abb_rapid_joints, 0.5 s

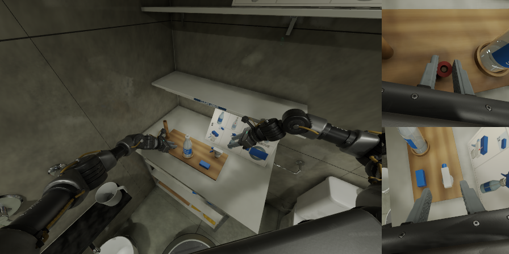R joints 54 68 -62 117 -52 -11 -99, 512 -317 1061, 43 44 -79, 72 -70 0, 50. L joints 58 9 -79 46 -33 5 -132, 679 -7 902, 32 -67 -67, -90 -44 0, 25. Torso joints 890. Base. Head -11 44. Camera 131 -17 1590, 71 -14 -69, -19 -98 0
T_ROB_R: MoveAbsJ [54.1,67.7,-62.1,116.9,-51.6,-11.2,-98.8], vmax, fine, tool0;
T_ROB_R: g_MoveTo 49.5;
T_ROB_L: MoveAbsJ [58.2,9.1,-78.8,46.1,-32.8,5.1,-131.7], vmax, fine, tool0;
T_ROB_L: g_MoveTo 24.8;
Set_torso [889.9];
Set_base [0.0,0.0,0.0];
Set_head [-11.2,44.0];

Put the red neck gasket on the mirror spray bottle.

T_ROB_R: MoveAbsJ [54.2,67.8,-62.0,116.9,-51.6,-11.1,-98.8], vmax, fine, tool0;
T_ROB_L: MoveAbsJ [63.4,16.4,-72.6,65.9,-42.7,-4.9,-122.1], vmax, fine, tool0;
T_ROB_L: g_MoveTo 17.6;
Set_base [0.1,0.0,0.0];
Set_head [-11.1,43.9];
